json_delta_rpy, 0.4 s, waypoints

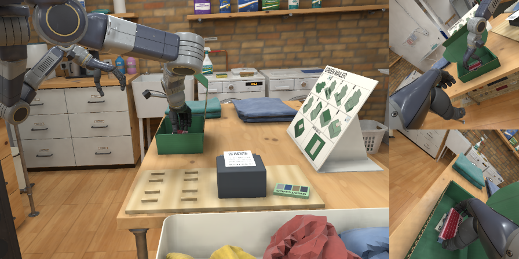R 566 38 905, 0 1 -100, 73 68 1, 80, tips 15 0 125, 21 95 126, 4 96 125, -13 91 122, -28 94 107. L 417 247 1073, 18 -11 -98, -82 53 -21, 66, tips 15 -6 124, 21 -87 126, 4 -87 126, -13 -87 122, -27 -90 109. Base. Camera -205 -981 1283, 62 73 -28, 75 -65 -5

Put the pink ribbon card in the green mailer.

{"right": {"position": {"x": 0.8, "y": -0.8, "z": -9.0}, "rotation": {"roll": 0.3, "pitch": -0.4, "yaw": -0.1}, "grip": 0.68, "thumb": {"thumb_x": 0.7, "thumb_y": 14.1, "thumb_z": 0.9}, "index": {"index_x": -0.2, "index_y": -7.6, "index_z": 1.1}, "middle": {"middle_x": 0.0, "middle_y": -4.7, "middle_z": 0.0}, "ring": {"ring_x": 0.0, "ring_y": 0.8, "ring_z": -0.1}, "little": {"little_x": -0.1, "little_y": 0.0, "little_z": 0.0}}, "left": {"position": {"x": -0.2, "y": 0.0, "z": 0.3}, "rotation": {"roll": 0.1, "pitch": 0.0, "yaw": 0.0}, "grip": 0.70, "thumb": {"thumb_x": 0.1, "thumb_y": -0.1, "thumb_z": 0.0}, "index": {"index_x": 0.0, "index_y": -0.1, "index_z": 0.0}, "middle": {"middle_x": 0.0, "middle_y": -0.1, "middle_z": 0.0}, "ring": {"ring_x": 0.0, "ring_y": -0.1, "ring_z": 0.0}, "little": {"little_x": 0.0, "little_y": -0.1, "little_z": 0.3}}}
